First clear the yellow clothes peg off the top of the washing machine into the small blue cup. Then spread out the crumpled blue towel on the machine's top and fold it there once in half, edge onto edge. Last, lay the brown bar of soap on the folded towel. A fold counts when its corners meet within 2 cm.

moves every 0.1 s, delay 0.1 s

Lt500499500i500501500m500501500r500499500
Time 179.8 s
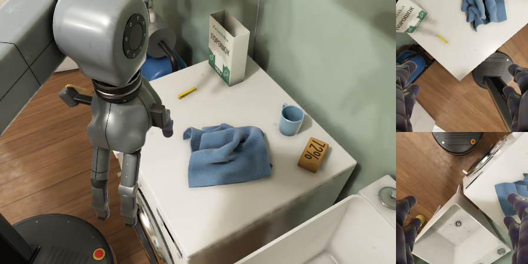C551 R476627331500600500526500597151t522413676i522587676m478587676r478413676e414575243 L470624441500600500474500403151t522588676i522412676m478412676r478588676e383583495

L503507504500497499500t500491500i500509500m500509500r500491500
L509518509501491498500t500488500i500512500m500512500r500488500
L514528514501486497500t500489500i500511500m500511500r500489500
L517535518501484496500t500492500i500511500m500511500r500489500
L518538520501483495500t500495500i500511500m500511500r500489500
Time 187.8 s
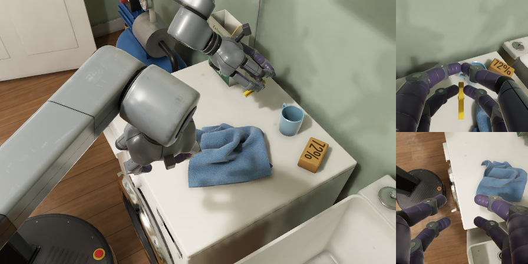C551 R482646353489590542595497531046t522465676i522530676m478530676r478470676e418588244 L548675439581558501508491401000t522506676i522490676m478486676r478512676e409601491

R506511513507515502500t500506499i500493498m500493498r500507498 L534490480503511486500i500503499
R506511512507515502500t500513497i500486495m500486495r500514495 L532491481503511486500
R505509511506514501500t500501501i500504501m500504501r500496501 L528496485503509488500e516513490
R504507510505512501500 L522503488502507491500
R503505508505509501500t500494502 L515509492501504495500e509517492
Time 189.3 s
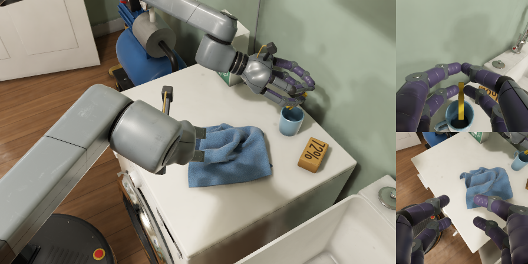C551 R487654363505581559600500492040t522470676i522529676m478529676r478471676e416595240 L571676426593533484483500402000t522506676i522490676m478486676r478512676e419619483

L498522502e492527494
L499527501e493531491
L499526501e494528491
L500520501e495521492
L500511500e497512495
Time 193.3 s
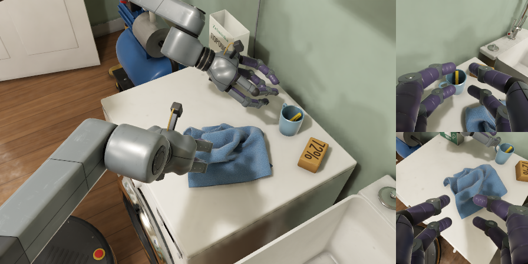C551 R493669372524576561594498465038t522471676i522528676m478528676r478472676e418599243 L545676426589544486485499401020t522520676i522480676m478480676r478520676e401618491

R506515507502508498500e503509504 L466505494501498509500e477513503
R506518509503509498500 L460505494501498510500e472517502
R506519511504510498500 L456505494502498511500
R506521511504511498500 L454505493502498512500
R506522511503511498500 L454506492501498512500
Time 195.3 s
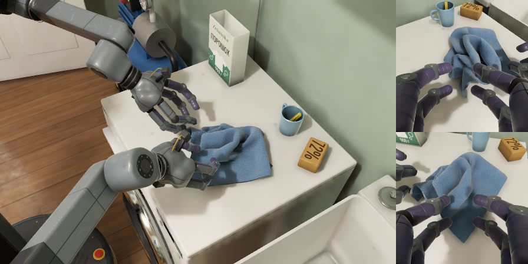C551 R501700383551567554573500432038t522471676i522528676m478528676r478472676e417633255 L492695418576565492489500401034t522527676i522474676m478474676r478526676e356639484

R499520500 L497525499499501493500e469526467
R500517500 L505521498500501497500e488523476
R501513500 L509515499500500499500e499519484
R501509500 L508511499e502514490
L504505499e502507495
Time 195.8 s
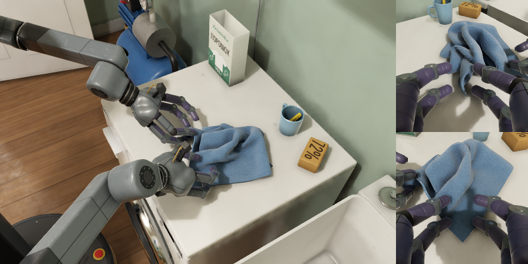C551 R502709383551567554573500432038t522471676i522528676m478528676r478472676e415638257 L493706418581558490488500401034t522527676i522473676m478473676r478527676e343653469

R499502499 Le500502498
Rr500499500
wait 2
Rm500501500r500499501
Rt500505500i500495500m500495500r500504501 L500500500500500499500t500495500i500506500m500504500r500495500
L501500500500500497500e494503493
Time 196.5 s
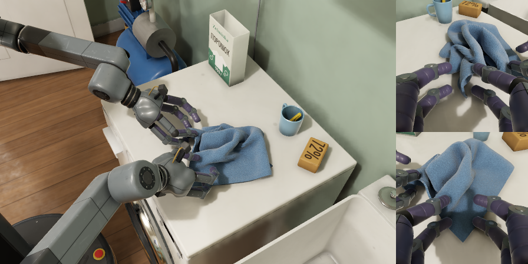C551 R501709383551567554573500432038t522471676i522528676m478528676r478472675e415639257 L493706417581558490488500401034t522527676i522473676m478473676r478527676e343654467

Rt500505500i500495500r500505500 L501500500499500496500t500495500i500506500m500504500e491506488
Rt500505500i500495500m500495500r500506500 L500500500499500496500t500495500i500506500m500504500r500495500e490506488
Rt500505500i500495500m500495500r500506500 L500500500500500496500t500495500i500506500m500504500r500495500e491506488
R500502499500500500500t500505500i500495500r500506500 L501500500500500496500t500495500i500506500m500504500e492505488
Rt500505500i500495500m500495500r500506500 Lt500495500i500506500m500504500r500495500e494504491
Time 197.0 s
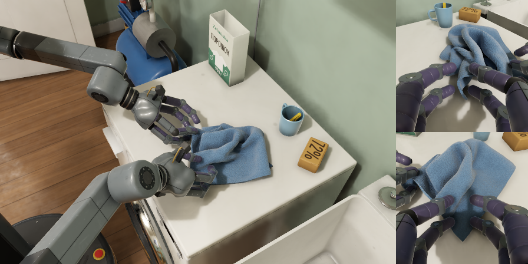C551 R501709383551567554573500432023t522479676i522521676m478522676r478478676e415639257 L494706417585552490488500401018t522519676i522482676m478479676r478520676e339657462

Rt500505500i500495500m500495500r500506500 Lt500495500i500506500m500504500r500495500
R501502499t500505500i500495500m500495500r500506500 Lt500495500i500506500m500504500r500495500
Rt500505500i500495500m500495500r500506500 Lt500495500i500506499m500504500r500495500
Rt500505500i500495500m500495500r500506500 Lt500495500i500506499m500504500r500495500
Rt500505500i500495500m500495500r500506500 Lt500495500i500506500m500504500r500495500
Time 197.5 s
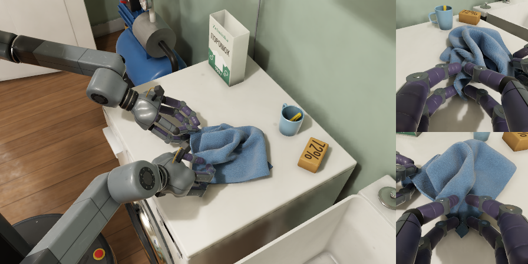C551 R501709383551567555573500432008t522487676i522514676m478516676r478486676e415639257 L494706417586551490488500401001t522511676i522491676m478484676r478513676e338658460

Rt500505500i500495500m500495500r500506500 Lt500494500m500504500r500495500
Rt500505500i500495500m500494500r500506500 Lt500494499i500506499m500504500r500495500
Rt500505500i500495500m500494499r500507499 Lt500493499i500506499m500505500r500494500
Rt500505500i500494500m500497499r500503499 Lm500506499r500493499
Rt500505499i500493499 Lm500507499
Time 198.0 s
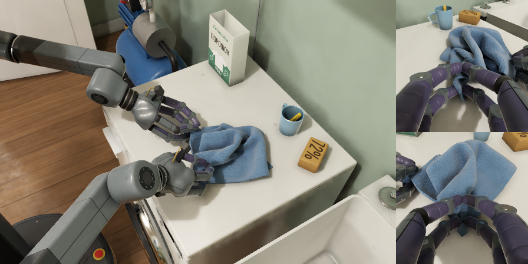C551 R501709383551567555573500432000t522493676i522509677m478513677r478490678e415639257 L494706417586551490488500401000t522507677i522492678m478487677r478509677e338658460

Rt500507497i500489495m500488495r500513495 Lt500491496i500512495m500510496r500490496
Rt500518490i500474485m500473487r500528486 Lt500481490i500528485m500525487r500475486
Rt500527484i500461475m500460477r500540476 Lt500471483i500541474m500538477r500461475
Rt500529482i500459472m500457474r500543472 Lt500468481i500545470m500542474r500457472
Ri500459473r500542473 Lt500469481i500544470m500542474r500458472
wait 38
R506491498501501499500 L502489505500501501500e501499502
R513478496503502497500 L505477510501502503500e504494510
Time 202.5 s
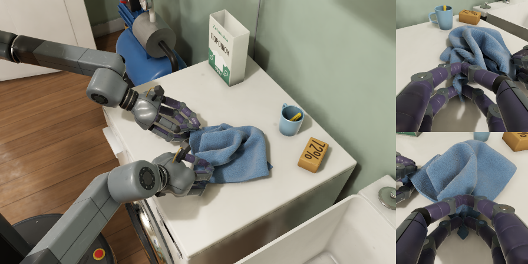C551 R501709383551566555573500432000t522496676i522508677m478512676r478491677e415639257 L494706418585551490488500401000t522505677i522493678m478488677r478507677e338658460

R519465495504502495500 L506468515501503504500e511485523
R521460495505502495500 L507462518501504505500e516478531
R522457496505502494500 L507460519501504506500e518476532
R524457497505503494500 L508459519501504506500
R525458497506503494500 L509460520502504505500
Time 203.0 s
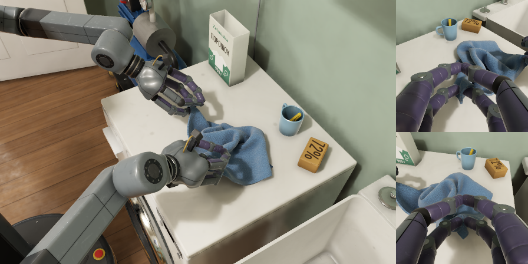C551 R513688381559557557570499429000t522496676i522508677m478512677r478491677e415635254 L497687427580559485482500402000t522505677i522493678m478488677r478507677e344649472

R527459497506503494500e504494501 L511460521502504505500
R529461498505503494500 L512462521501503505500
R531461500505502495500 L514463522501503505500
R532464502504502495500 L515464524501503505500
R533464503504502495500e511491513 L516465525501503505500
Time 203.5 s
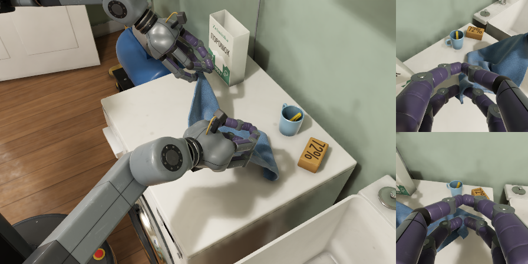C551 R529666380567545560567500426000t522496676i522508677m478512677r478492677e418631255 L503666438572567482475500403000t522505677i522493678m478488677r478507677e355640483

R534466503504502495500e512490515 L517466525502503504500
R535466503504503495500e512490517 L518466525502503504500
R535467504504502495500 L518467524501503505500
R534468503504502495500 L517469523501502504500
R530472503504502496500 L515472521501502503500
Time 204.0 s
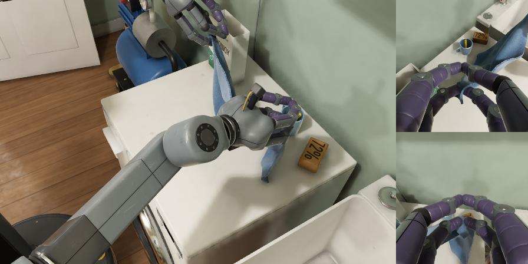C551 R548647382572535560564499423000t522496676i522508677m478512677r478492677e425625264 L512647452565573479469500405000t522505677i522493678m478489677r478507677e370632490

R525476503503502497500 L513476518501502503500
R520480501503502497500 L510480514501501503500
R514485501502501497500 L507485511501501502500
R508493500 L504492506
L501497501
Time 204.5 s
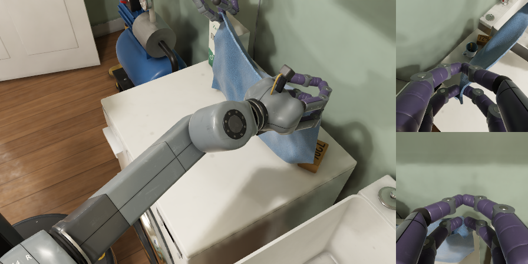C551 R560636384575528560562500422000t522496676i522508677m478512677r478492677e429621273 L518637460560577478466499406000t522505677i522493678m478489677r478507677e380625493

hold
hold
hold
hold
hold
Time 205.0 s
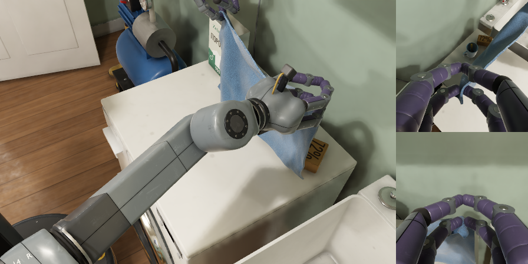C551 R560636384575528560562500422000t522496676i522508677m478512677r478492677e429621273 L518636460560577478466500406000t522505677i522493678m478489677r478507677e381624493

hold
hold
hold
hold
hold
